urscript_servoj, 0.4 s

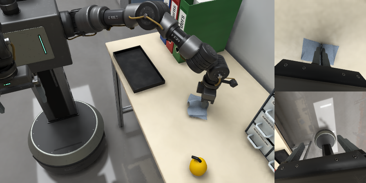R joints 149 -11 -135 78 -38 68 -172, 506 14 250, 0 0 -100, 0 -100 0, 110. L joints -58 140 3 53 -42 55 -15, 554 662 26, 0 0 -100, 82 -57 0, 5. Torso joints 590. Camera 1011 196 769, -62 22 -75, 34 94 0
servoj([2.6064, -0.2006, -2.3648, 1.3651, -0.6645, 1.1787, -2.9995]) # right
rq_move(0) # right
servoj([-1.0190, 2.4409, 0.0531, 0.9234, -0.7319, 0.9678, -0.2699]) # left
rq_move(244) # left
set_torso([0.590])

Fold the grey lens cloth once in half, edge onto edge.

servoj([-1.0209, 2.4411, 0.0529, 0.9210, -0.7309, 0.9694, -0.2700]) # left
rq_move(250) # left
